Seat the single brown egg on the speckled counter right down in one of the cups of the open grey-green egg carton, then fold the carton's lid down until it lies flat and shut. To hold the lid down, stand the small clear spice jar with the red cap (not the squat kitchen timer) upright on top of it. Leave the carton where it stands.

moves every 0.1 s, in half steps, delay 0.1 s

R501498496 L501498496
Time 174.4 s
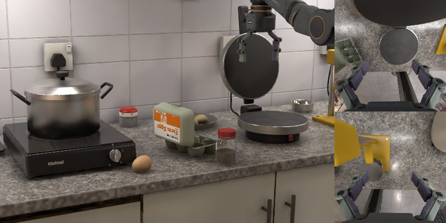C513 R667575721500600499591500542106e701532648 L569559674500600500590500543106e602527604

L497498491502496501500
L487500481501492503494
L474502469503484503500
L462504454504478506493
L450506442504470506500
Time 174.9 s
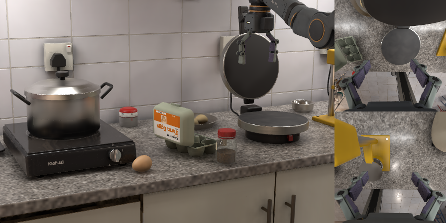C513 R667575721500600499591500542106e701532648 L566559672499600501588501548099e602529603

L442508433506466508494
L435510427506462508500
L435510422505460510494
L433510422505460510500
L433508422505460510494
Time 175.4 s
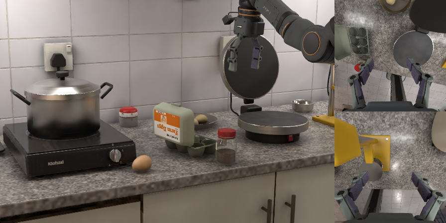C513 R667575721500600499591500542106e701532648 L554561659492600504574503568085e595537592

L433508422508460509500
L435508420508458509494
L434510418508458509500
L434508418505460510494
L432506419505460510500
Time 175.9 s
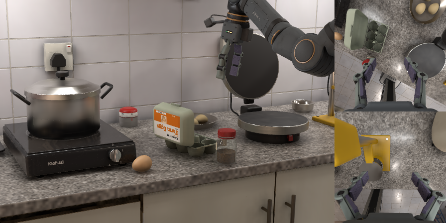C513 R667575721500600499591500542106e701532648 L541563643485599506551503586073e587542577

L433504422505460510496
L435504427506460508500
L440504432506464508500
L450504442506470508500
L461504452504476506500
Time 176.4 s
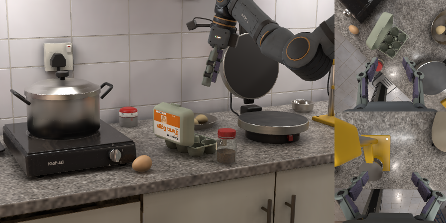C513 R667575721500600499591500542106e701532648 L527565629477597505526502596066e578541561

L476502465503482505500
L488500479501490503497
hold
hold
hold
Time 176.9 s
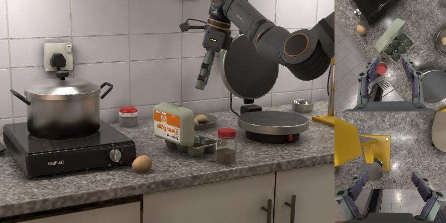C513 R667575721500600499591500542106e701531648 L522566624475597504517500599063e575539554

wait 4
L505496497
L506494496
hold
L505496497
hold
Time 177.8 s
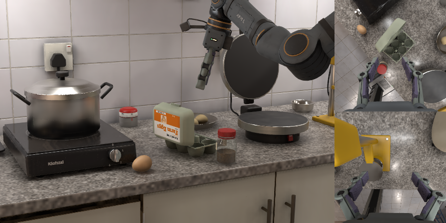C513 R667575721500600499591500542106e701532648 L523565623475597504517500599063e574539554

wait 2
L495498490501496503500
L488500479501490503500
L476502465503482505500
L469504452504474506500
L460506443506468508500
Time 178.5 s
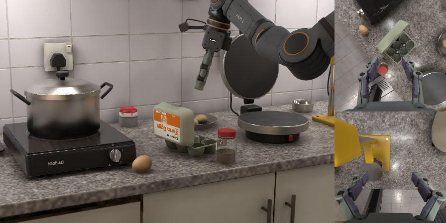C513 R667575721500600499591500542106e701532648 L521566621473596503513500599063e574538551

L455506437506464508497
L452508434506462508500
L453510432506462508500
L452516434505462510500
L453524437505464510500
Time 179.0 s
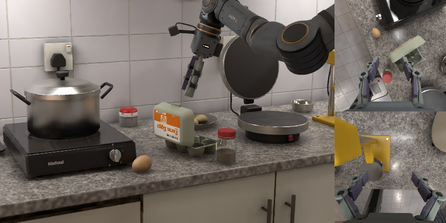C513 R667575721500600499591500542106e701531648 L511568609468595500489496599060e569533540

L454536441506466508500
L453544445506470508500
L455552450504474508500
L457556457504478508500
L462562467
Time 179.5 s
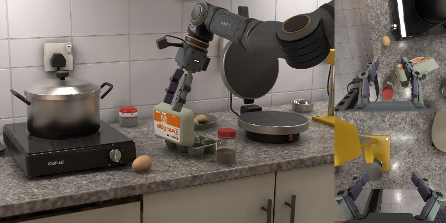C513 R667574721500600499591500542106e701531648 L501575598463593495466492594060e568529533

L466568476501492503500
L470568484
L476564490
L482552492
L487538494
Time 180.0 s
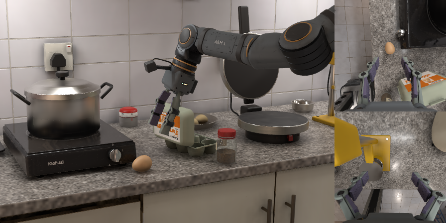C513 R667575721500600499591500542106e701531648 L494589593463593493460490591060e570534536

L495524496
hold
hold
L503498499
hold
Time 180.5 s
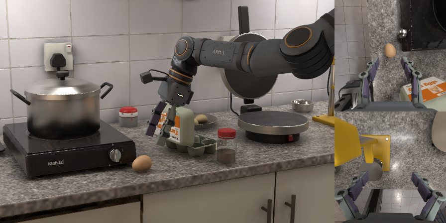C513 R667575721500600499591500542106e701532648 L491595592462592494461490591060e571535539

hold
L501504498
L497510497
L494520498
L490528497500500500497
L487536496
L484538497
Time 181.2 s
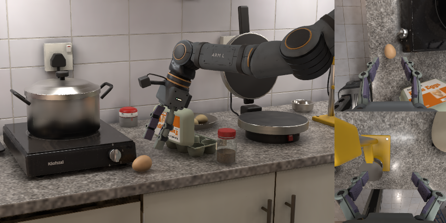C513 R667574721500600499591500542106e701531648 L490598592462592494460490591060e572536541

L484542497
L484542497501500503500
L489542496
L489536494
L492530498
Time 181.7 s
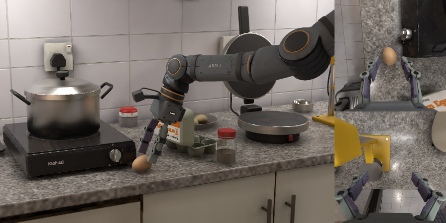C513 R667575721500600499591500542106e701532648 L486607592462592494460490591057e573538548

L495524496
hold
hold
L503498499
hold
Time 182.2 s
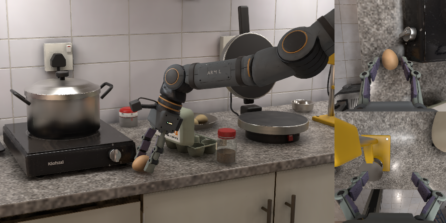C513 R667575721500600499591500542106e701532648 L485612592462592494460490591057e573537552

hold
hold
L503496499500500500492
hold
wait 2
L505496497500500500495
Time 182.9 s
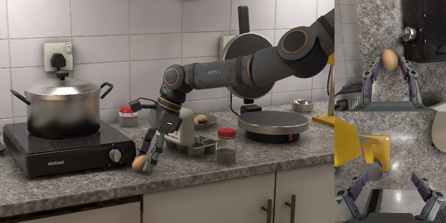C513 R667575721500600499591500542106e701531648 L485612592462592494460490591049e573537552

hold
L503496497500500500495
L503496499
hold
L504496499502500501497
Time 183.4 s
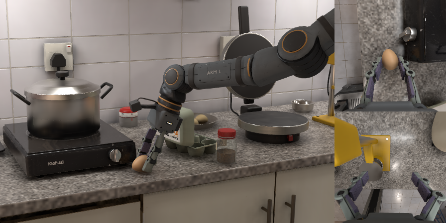C513 R667575721500600499591500542106e701531648 L485612591462592494460490591041e573537552

hold
L503496497500500500496
L503496499500500500509
hold
hold
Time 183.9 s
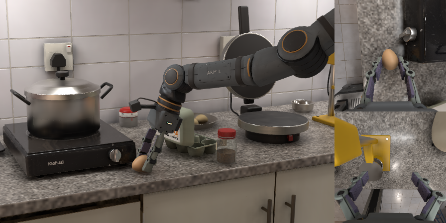C513 R667574721500600499591500542106e701531648 L485612591462592494460489591040e573537552

hold
hold
hold
L505496497499500502504
hold
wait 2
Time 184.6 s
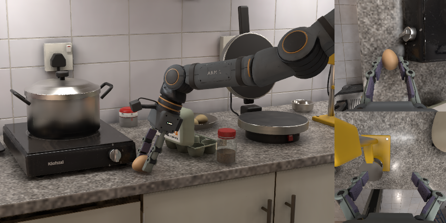C513 R667575721500600499591500542106e701531648 L485612592461592494461489591040e573537552

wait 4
L503488499500500500508
L505476497500500500507
L507460498
L512448495500500500505
L516436495
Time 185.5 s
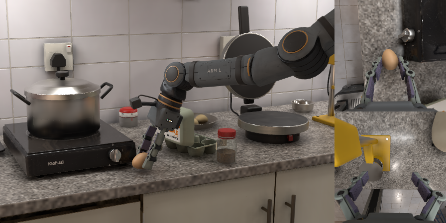C513 R667575721500600499591500542106e701531648 L485609592461592494461489591040e573537550

L516428495500502500500
L518428495496510501500
L520434496491522501500
L524438497485534501500
L526442498480540502500
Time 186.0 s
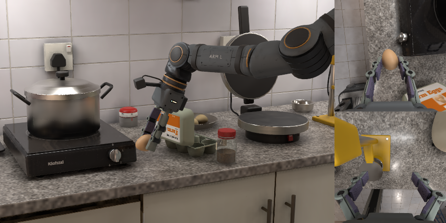C513 R667575721500600499591500542106e701531648 L488597591460592494465491593040e571535540

L527444500480544504500
L525446500477546505500
L525450500477546505500
L525456502478546503500
L526464504476546503500
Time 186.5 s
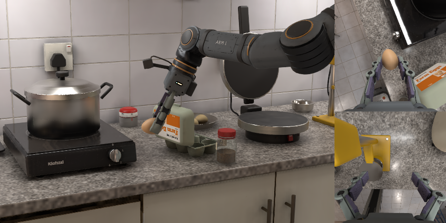C513 R667575721500600499591500542106e701531648 L492586591456589494494504600040e570531532

L526472504476546503500
L525478506473544504500
L525480506473544504500
L523482505473544504500
L523482505473544504500
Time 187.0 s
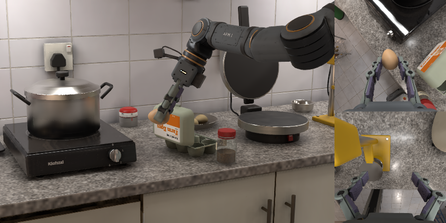C513 R667575721500600499591500542106e701531648 L497581592452587493524521595040e569529528

L523480505475544505500
L526480504475544505500
L526480504473544504500
L525478506473544504500
L525480506473544504500
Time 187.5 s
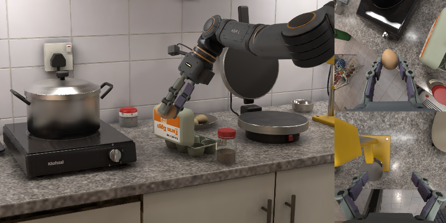C513 R667575721500600499591500542106e701531648 L501578594447584494550538578040e569528525

L525480506475544505500
L525480506474544502500
L525480506474544502500
L527482509473542504500
L528486511471542505500
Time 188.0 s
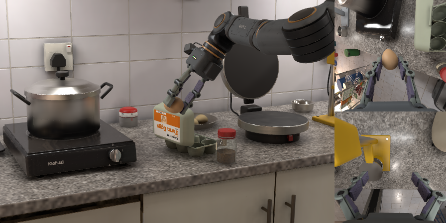C513 R667575721500600499591500542106e701531648 L505575596443582496569551551040e569525522

L529488516470540507500
L530492518468540507500
L529494520468538507500
L529496520468538507500
L529496520468538507500
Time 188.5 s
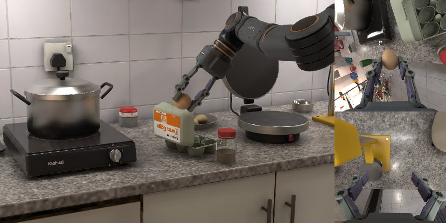C513 R667575721500600499591500542106e701531648 L510573599439579496577561518040e571530524

L531496521468540508500
L531496521466540508500
L529496520466538508500
L529496520467538506500
L531496523468538507500
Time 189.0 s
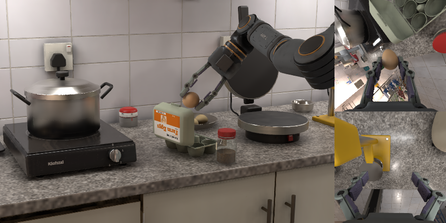C513 R667574721500600499591500542106e701531648 L516573603434575496574565482040e578540528

L531496523468538507500
L531498523468538508500
L528502524466538508500
L527504526464536507500
L522508528463536509500
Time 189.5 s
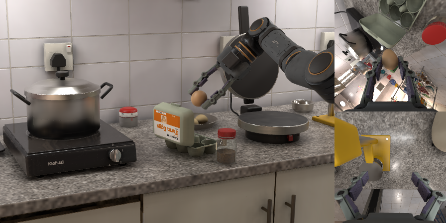C513 R667574721500600499591500542106e701531648 L521573608429571497562560450040e585548533

L520510530461534509500
L517514531461534509500
L517514531461532509500
L517514533461532509500
L517512533461532509500
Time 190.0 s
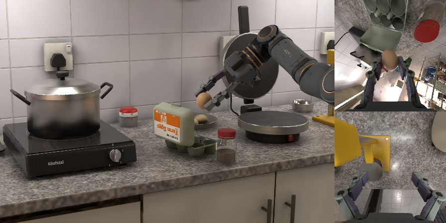C513 R667575721500600499591500542106e701531648 L525576614425566496544546423040e596556542

L517514533461532509500
L517514531461532510500
L519514533461532509500
L517516533461532509500
L514530534463528509500
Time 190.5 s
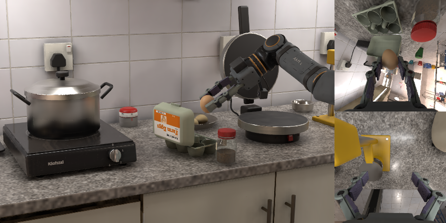C513 R667575721500600499591500542106e701531648 L528579621420560496523524406040e606560550

L512546535465522510500
L510554535468518508500
R503498499 L509552530470516507500
L507544523477512507500
L505534516484510505500
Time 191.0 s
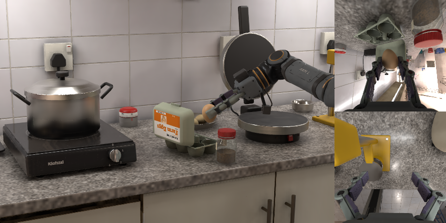C513 R667575721500600499591500542106e701531648 L530587628416554494507501400040e613561558

L505520510491506503500
hold
hold
hold
hold
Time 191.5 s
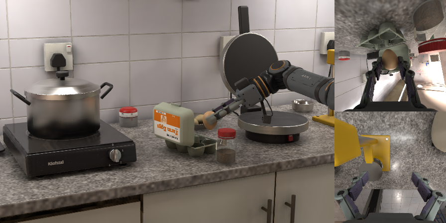C513 R667575721500600499591500542106e701531648 L530592631415552494503493400040e615561561

hold
hold
L499498497
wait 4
L501500498
L501506498
L501512498
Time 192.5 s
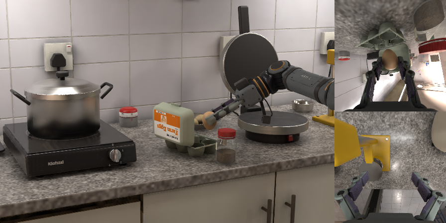C513 R667575721500600499591500542106e701531648 L530592630415552494503493400040e615561561

L503516499
L503520499
L503522499
L503526499
L503526499
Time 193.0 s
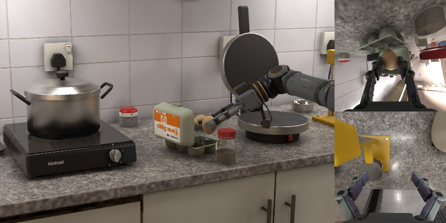C513 R667575721500600499591500542106e701531648 L530596630415552494503493400040e615561561

L501524498
L501522498
L501518498
L503514499
hold
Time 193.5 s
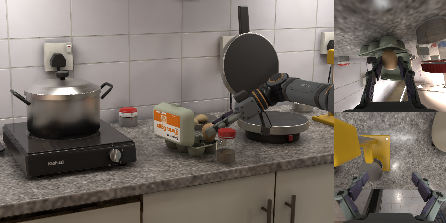C513 R667575721500600499591500542106e701531648 L530601631415552494503493400040e615561562

L503502499
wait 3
L501498498
L501500498502500501500
L501502498
L501504498504500501500
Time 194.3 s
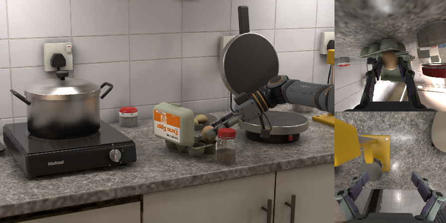C513 R667575721500600499591500542106e701531648 L530603631415552494503493400040e615561562

L501504498
L501504498504500501500
L501504498504500499500
L501504496504500499500
L501504496504500499500
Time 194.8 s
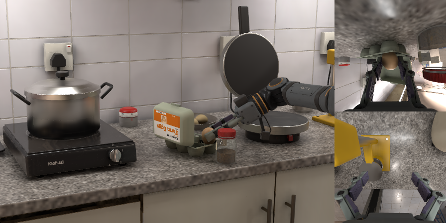C513 R667575721500600499591500542106e701531648 L530604631415552496503496400040e615561562

L501504496
L501504498
L501504498502500501500
hold
L501500498
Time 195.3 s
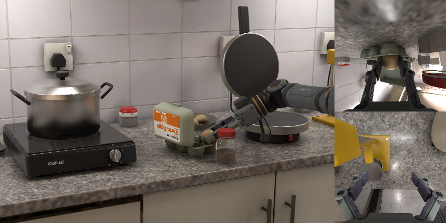C513 R667575721500600499591500542106e701531648 L529605630415552496503498400040e615561561

L501500498
L501502498
L501504498
L501498498
hold
hold
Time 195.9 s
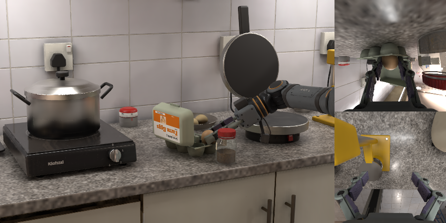C513 R667575721500600499591500542106e701531648 L529606630414551497503498400040e615561561

hold
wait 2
L501498498500500500514
hold
hold
L503498499500500500496
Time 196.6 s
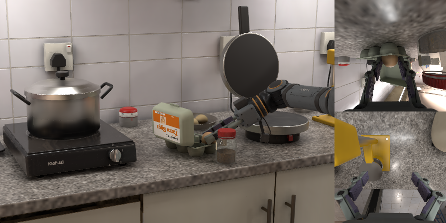C513 R667575721500600499591500542106e701531648 L529606630414552497503498400047e615561561

hold
hold
hold
L501498498
L501498498500500500503
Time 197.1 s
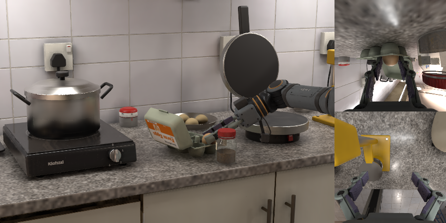C513 R667575721500600499591500542106e701531648 L530606630415552497503498400043e615561561

hold
L501498498500500500508
hold
hold
hold
